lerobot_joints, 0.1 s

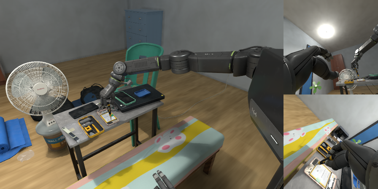R joints 78 35 -89 35 123 -56 -62, 678 -302 101, 2 2 -100, 66 75 2, 6, tips 14 30 104, 20 48 105, 5 49 104, -8 36 46, -19 35 42. L joints -8 42 -38 109 26 38 25, 399 82 110, 53 -82 -19, -42 -7 -90, 41, tips 12 -13 105, 20 -66 106, 5 -66 105, -8 -34 55, -18 -33 50. Torso joints 551. Camera 416 414 602, 11 -86 -50, -99 -12 0
{"right_j1.pos": 77.9, "right_j2.pos": 34.6, "right_j3.pos": -89.2, "right_j4.pos": 35.4, "right_j5.pos": 123.2, "right_j6.pos": -55.5, "right_j7.pos": -62.1, "right_grip.pos": 7, "right_thumb_x.pos": 14.2, "right_thumb_y.pos": 30.1, "right_thumb_z.pos": 103.7, "right_index_x.pos": 20.5, "right_index_y.pos": 48.1, "right_index_z.pos": 104.8, "right_middle_x.pos": 5.3, "right_middle_y.pos": 48.5, "right_middle_z.pos": 104.4, "right_ring_x.pos": -8.1, "right_ring_y.pos": 36.0, "right_ring_z.pos": 46.4, "right_little_x.pos": -18.5, "right_little_y.pos": 34.8, "right_little_z.pos": 42.3, "left_j1.pos": -8.3, "left_j2.pos": 41.9, "left_j3.pos": -37.7, "left_j4.pos": 108.9, "left_j5.pos": 26.3, "left_j6.pos": 37.9, "left_j7.pos": 25.2, "left_grip.pos": 51, "left_thumb_x.pos": 12.4, "left_thumb_y.pos": -12.6, "left_thumb_z.pos": 104.7, "left_index_x.pos": 19.8, "left_index_y.pos": -65.8, "left_index_z.pos": 105.5, "left_middle_x.pos": 5.1, "left_middle_y.pos": -66.2, "left_middle_z.pos": 105.2, "left_ring_x.pos": -8.4, "left_ring_y.pos": -33.9, "left_ring_z.pos": 55.2, "left_little_x.pos": -18.0, "left_little_y.pos": -33.0, "left_little_z.pos": 49.7, "t1.pos": 551.1}

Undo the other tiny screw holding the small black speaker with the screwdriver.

{"right_j1.pos": 77.7, "right_j2.pos": 31.6, "right_j3.pos": -86.4, "right_j4.pos": 28.4, "right_j5.pos": 125.0, "right_j6.pos": -61.8, "right_j7.pos": -70.6, "right_grip.pos": 0, "right_thumb_x.pos": 13.7, "right_thumb_y.pos": 47.9, "right_thumb_z.pos": 96.8, "right_index_x.pos": 18.0, "right_index_y.pos": 38.1, "right_index_z.pos": 100.8, "right_middle_x.pos": 4.7, "right_middle_y.pos": 40.5, "right_middle_z.pos": 101.1, "right_ring_x.pos": -8.2, "right_ring_y.pos": 35.3, "right_ring_z.pos": 47.1, "right_little_x.pos": -18.3, "right_little_y.pos": 34.8, "right_little_z.pos": 42.2, "left_j1.pos": -8.4, "left_j2.pos": 41.9, "left_j3.pos": -37.6, "left_j4.pos": 108.9, "left_j5.pos": 26.3, "left_j6.pos": 38.0, "left_j7.pos": 25.1, "left_grip.pos": 51, "left_thumb_x.pos": 12.4, "left_thumb_y.pos": -12.7, "left_thumb_z.pos": 104.7, "left_index_x.pos": 19.8, "left_index_y.pos": -65.8, "left_index_z.pos": 105.5, "left_middle_x.pos": 5.1, "left_middle_y.pos": -66.2, "left_middle_z.pos": 105.1, "left_ring_x.pos": -8.4, "left_ring_y.pos": -33.7, "left_ring_z.pos": 55.2, "left_little_x.pos": -17.5, "left_little_y.pos": -33.1, "left_little_z.pos": 48.9, "t1.pos": 551.0}
